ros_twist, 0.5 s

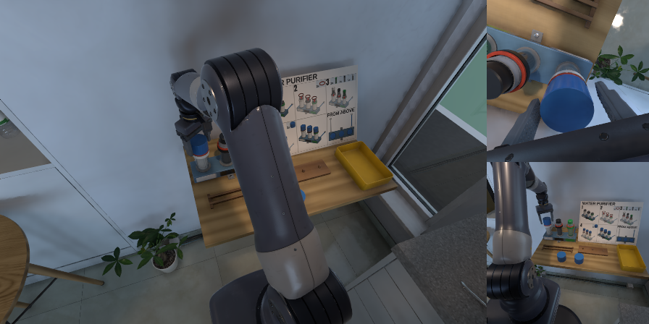R 588 108 153, 0 0 -100, -60 80 0, 75. Base. Head -17 50. Camera 15 131 719, 62 -19 -76, -30 -95 0

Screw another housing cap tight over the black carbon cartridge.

twist: {linear: {x: -0.015, y: -0.011, z: 0.129}, angular: {x: 0.01, y: 0.00, z: 0.15}}
gripper: {position: 0.075}
cmd_vel: {linear: {x: 0.000, y: 0.000}, angular: {z: 0.000}}
head: {pan: 0.00, tilt: 0.00}
